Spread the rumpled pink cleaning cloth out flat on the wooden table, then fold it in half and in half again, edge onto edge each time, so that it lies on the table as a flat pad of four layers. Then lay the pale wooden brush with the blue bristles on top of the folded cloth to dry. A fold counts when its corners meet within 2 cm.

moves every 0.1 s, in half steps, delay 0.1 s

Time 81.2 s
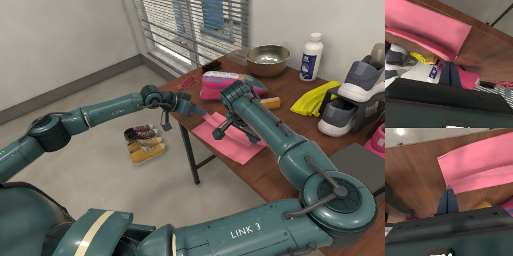C542 R526632372526594522436500577002e536581288 L490631414568567530444520581002e385590363

R476528477e502510490 L477528479493498523500
R481524483 L481522485501496518500
R482520487 L484518488506496515500
R484520486 L488516488508496515500
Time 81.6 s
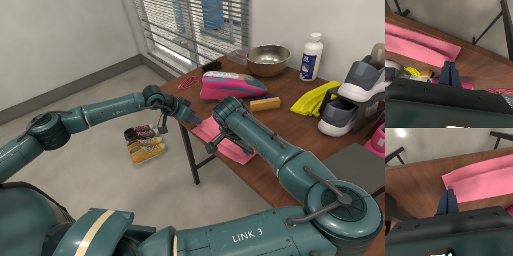C542 R521638367526594522436499577002e536583286 L485637409555579528440513579002e386588363

R486518488 L486518488508496515500
R486516490 L488516490508496513500
R491510493 L493508495505496507500
hold
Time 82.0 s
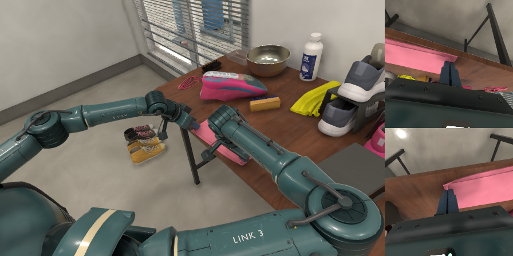C542 R518642365526594522436499577002e536584285 L482640407545582535437502578002e387586363

L500500500500500502500
hold
hold
R498500500500500498514 L498502500500500500514
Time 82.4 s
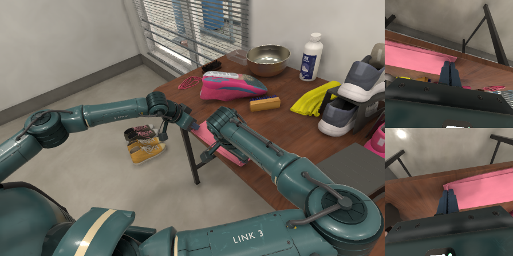C542 R517643364526594522436499577002e536584285 L482641407544583536436500577002e387586362

R496502501500500498508 L496502501500500500507
R498502498 L494502503
R503502495500500500508 L495500505500500500510
R507500491 L493500507
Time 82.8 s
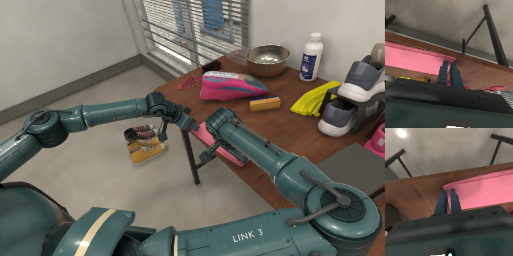C542 R517643364527594522436500577009e536584286 L481641407544583535436501577008e386586363

R506500489500500502511 L491500509500500500512
R508498489 L490498512
R509494491500500500504 L490496512500500500504
R508480497498500500500 L493494507502500498500
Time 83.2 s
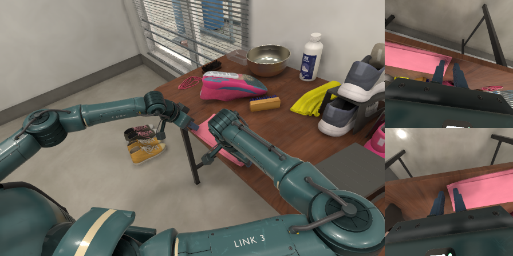C542 R518643362526594522436499577022e537584283 L479641409544583535436501577022e385586363

R503468508496498503500 L498490502501500494503
R495464535493498505500 L500490502503500491500
R487468561491498505500 L500492502505500491500
R476478583491496505500 L502498500505502491500
